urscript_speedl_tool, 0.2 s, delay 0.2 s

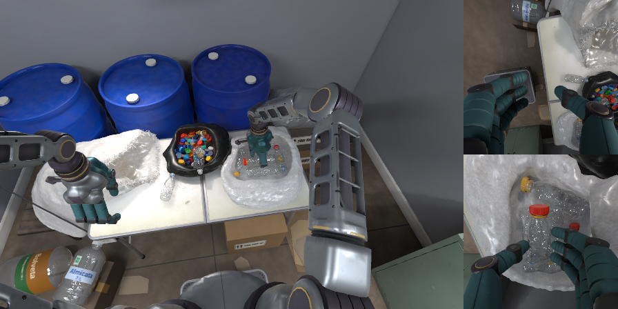R 159 1104 763, 12 99 0, -15 1 99, 54, tips 0 -43 231, 37 37 234, 0 39 234, -37 37 235. L -453 835 372, 0 100 0, 1 0 100, 68, tips 0 49 232, 37 -46 234, 0 -46 234, -37 -46 235. Camera 1222, 0 81 58, 100 0 0

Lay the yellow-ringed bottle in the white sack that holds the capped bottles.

speedl(in_tool([0.005, 0.002, 0.032, 0.00, 0.00, 0.00]), a=5) # right
rq_move(205) # right
set_thumb([0.000, 0.000, 0.000]) # right
set_index([0.000, 0.000, 0.000]) # right
set_middle([0.000, 0.000, 0.000]) # right
set_ring([0.000, 0.000, 0.000]) # right
speedl(in_tool([0.001, -0.003, 0.000, 0.00, 0.00, 0.00]), a=5) # left
rq_move(170) # left
set_thumb([0.000, 0.000, 0.000]) # left
set_index([0.000, 0.000, 0.000]) # left
set_middle([0.000, 0.000, 0.000]) # left
set_ring([0.000, 0.000, 0.000]) # left
